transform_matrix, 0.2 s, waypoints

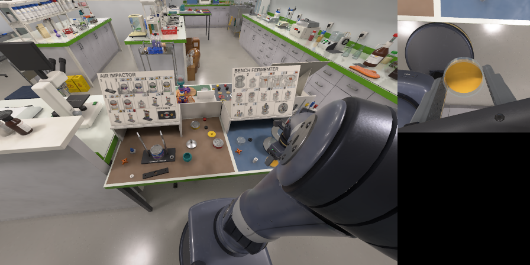R 261 -197 255, 0 0 -100, 32 -95 0, 53. Base. Head -6 49. Camera 18 145 751, 65 -7 -75, -11 -99 0
matrix: 0.948 0.317 -0.002 0.261 0.317 -0.948 0.001 -0.197 -0.002 -0.001 -1.000 0.255; gripper: 0.053
base: 0.000 0.000 0.000
head: -0.106 0.855

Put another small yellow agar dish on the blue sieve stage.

matrix: 0.944 0.330 -0.002 0.269 0.330 -0.944 0.001 -0.179 -0.002 -0.001 -1.000 0.257; gripper: 0.049
